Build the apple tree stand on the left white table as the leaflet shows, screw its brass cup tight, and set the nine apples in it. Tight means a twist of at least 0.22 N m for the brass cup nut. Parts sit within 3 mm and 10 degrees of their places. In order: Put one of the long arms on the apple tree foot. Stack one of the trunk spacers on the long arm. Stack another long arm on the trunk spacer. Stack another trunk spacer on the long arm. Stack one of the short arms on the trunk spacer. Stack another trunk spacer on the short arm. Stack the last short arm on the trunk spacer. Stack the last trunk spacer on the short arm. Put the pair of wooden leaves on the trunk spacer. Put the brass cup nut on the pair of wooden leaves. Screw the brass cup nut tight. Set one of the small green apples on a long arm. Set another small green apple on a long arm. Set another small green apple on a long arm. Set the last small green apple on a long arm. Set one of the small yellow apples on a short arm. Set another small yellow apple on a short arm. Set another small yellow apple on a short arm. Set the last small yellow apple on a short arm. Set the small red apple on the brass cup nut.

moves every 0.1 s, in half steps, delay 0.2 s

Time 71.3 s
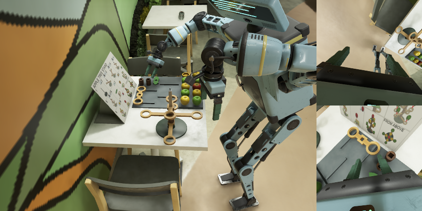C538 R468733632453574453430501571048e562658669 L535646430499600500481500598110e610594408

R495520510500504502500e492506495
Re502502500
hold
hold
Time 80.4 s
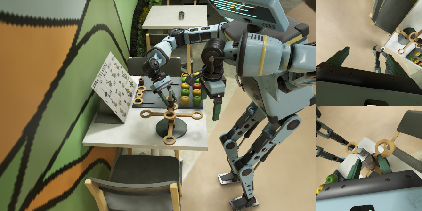C538 R503706523546574451427500432047e518658614 L535646430499600500481500598110e610594408

R442504579504522504500
R442528587506526504500
R445542591506530504500e522504556
R445546591506530504500e524504552
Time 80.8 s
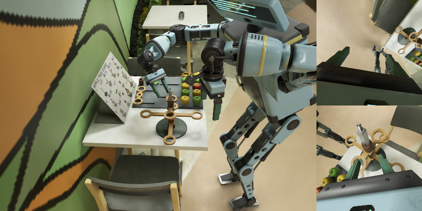C538 R493704535539576448420500440053e521657622 L535646430499600500481500598110e610594408

R445546591506530504500e524506546
R445548591506530504500
R443546591508530503500
R443546591508530503500
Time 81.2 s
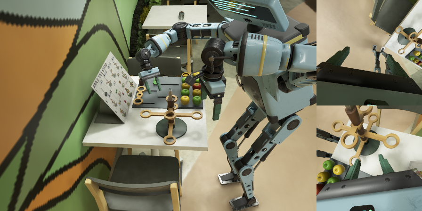C538 R479715558523580444407500462053e527659636 L535646430499600500481500598110e610594408

R445546591508532501500
R445544591508532501500
R445546593508530501500
R447548590508530501500
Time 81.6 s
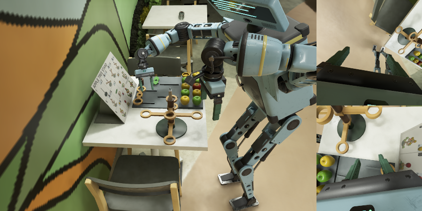C538 R467725578509583445401501485053e530662640 L535646430499600500481500598110e610594408

R454552578508528501500
R463552563506522502500
R477548540504514500500
R489538517502508500500
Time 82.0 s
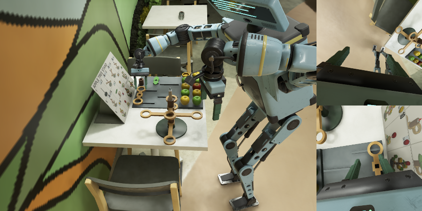C538 R456736597497586449400500507053e530667638 L535646430499600500481500598110e610594408

R494520504
hold
hold
hold
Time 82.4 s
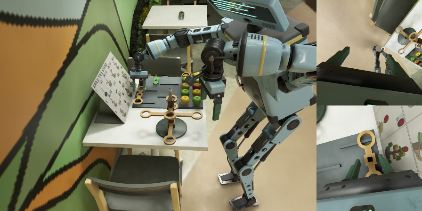C538 R453742601494586450401500512053e529670635 L535646430499600500481500598110e610594408

hold
R500516498
R500534496
R502538496500498500500
R500532498
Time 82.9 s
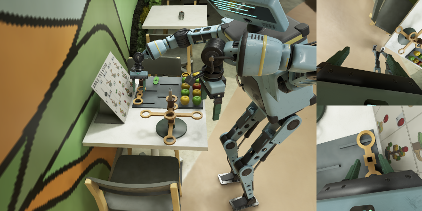C538 R453745601494587450401500512053e529672633 L535646430499600500481500598110e610594408

R500518500
hold
R500500500
R500500500500500500460
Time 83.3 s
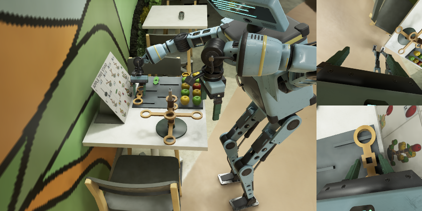C538 R453750601495586450401500511053e528674630 L535646430499600500481500598110e610594408

R500500500500500500460
R500500500500500500460
R500500500500500500490
R500500500500500500490
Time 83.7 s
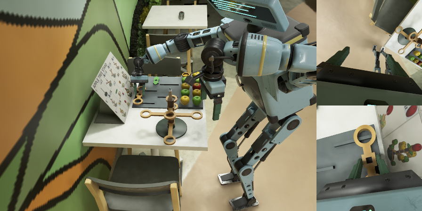C538 R453750601494586450401500511038e528674630 L535646430499600500481500598110e610594408

R500500500500500500490
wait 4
R500480500
R502458496500498500500
R511434483500486500500e500456530
R525420462500470500500e498450524
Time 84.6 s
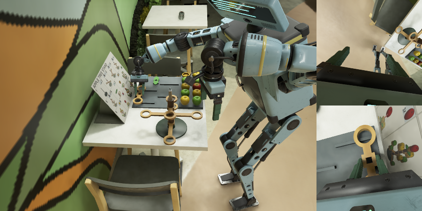C538 R454746600495587450401500511037e529672633 L535646430499600500481500598110e610594408

R540420443500458500500e497456514
R549426428500450498500
R554430422500446498500
R554430420500446500500
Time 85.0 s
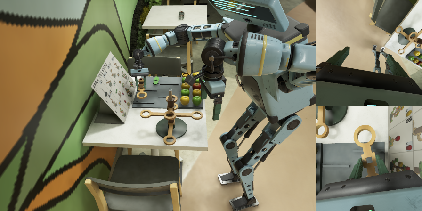C538 R462729589509587451402500481037e528662636 L535646430499600500481500598110e610594408

R554430420500446500500
R554430422500446500500
R552430424500448498500
R552428424500448498500
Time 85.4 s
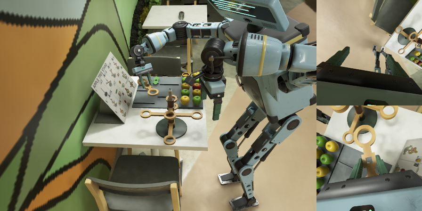C538 R472715573525587458415499448037e525657633 L535646430499600500481500598110e610594408

R550428424500448500500e476462446
R550428426500446500500
R548426426500446500500
R547428428500446500500
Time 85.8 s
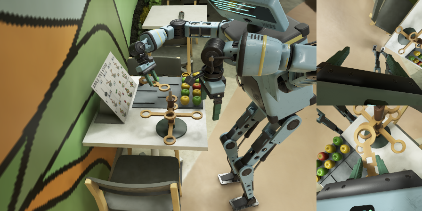C538 R483699556540587472442500418037e520650623 L535646430499600500481500598110e610594409

R545436430500450498500
R539448435500458496500
R530468450500472498500
R519488464500484498500
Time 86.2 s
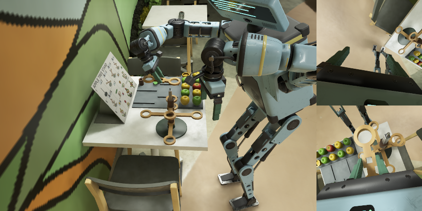C538 R495683539549587491482500402037e516641603 L535646430499600500481500598110e610594409

R509498483
R504500496
R500500500
hold
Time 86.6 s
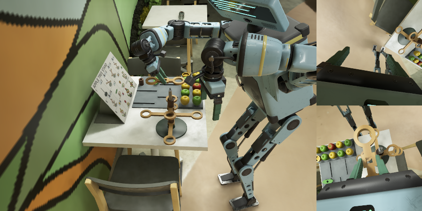C538 R497682534550586495489500401037e516641598 L535646430499600500481500598110e610594409

hold
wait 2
R511502481
R521504462
R528508448500498502500e499496466
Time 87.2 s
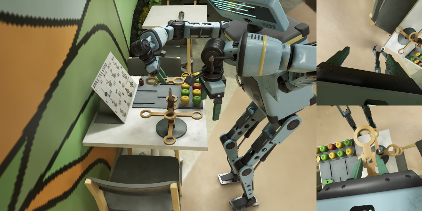C538 R497682534550586494489500401037e516641597 L535646430499600500481500598110e610594408

R528512446
R517522467
R505530490
R500530500
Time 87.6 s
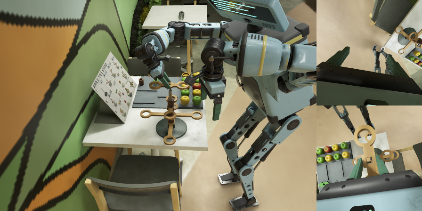C538 R503684523549587495490500400037e516642590 L535646429499600500481500598110e610594408

R500524502
R500512500
hold
R500500500
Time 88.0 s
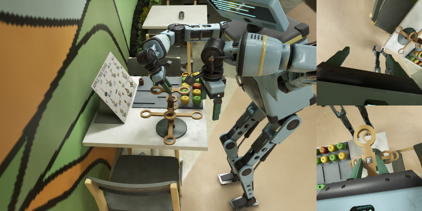C538 R503690522549587495490500401037e516644591 L535646430499600500481500598110e610594409

hold
R500502500
R500516500
R500534500
R500546500
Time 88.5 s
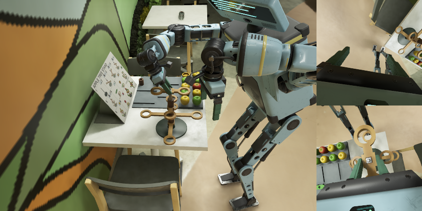C538 R503690522549587495490500401037e516644591 L535646430499600500481500598110e610594408

R500548500
R500538500
R500524500
hold
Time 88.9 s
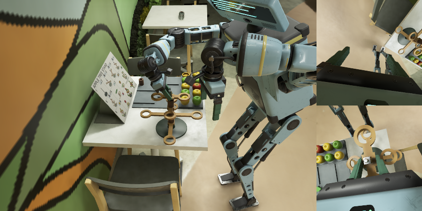C538 R503701522550587495490500401037e516650591 L535646430499600500481500598110e610594408

hold
R500502500
hold
R502502500500500500517
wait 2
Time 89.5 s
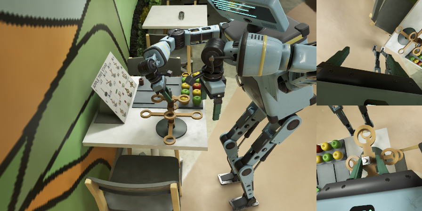C538 R503702522550587495490500401038e516651591 L535646430499600500481500598110e610594408

hold
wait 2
R482486501
R465470509500504498494
R454462530500520498500
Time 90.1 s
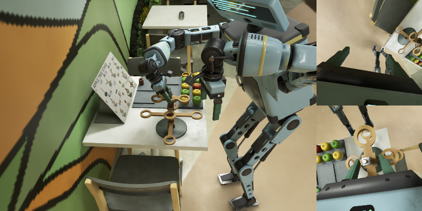C538 R503702522549587495490500401054e516651591 L535646430499600500481500598110e610594408

R450462556500538496500
R454480584498554494500e504490604
R464504601498562494500
R466522607498562494500
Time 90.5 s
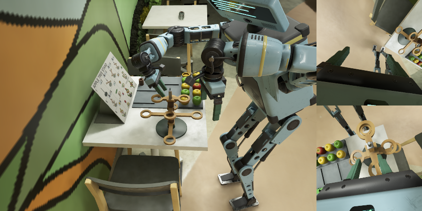C538 R493694531549585484470500405048e516647602 L535646429499600500481500598110e610594408

R466532605496562494500
R464538603496562496500
R462540603496560496500
R460542603496558496500e549512587
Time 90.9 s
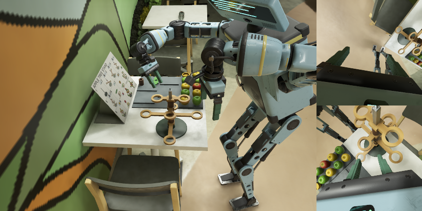C538 R485700555539583460429500430048e523652630 L535646430499600500481500598110e610594408

R460544603496558498500
R458544604496558498500
R458546604496558498500
R458546604496558500500
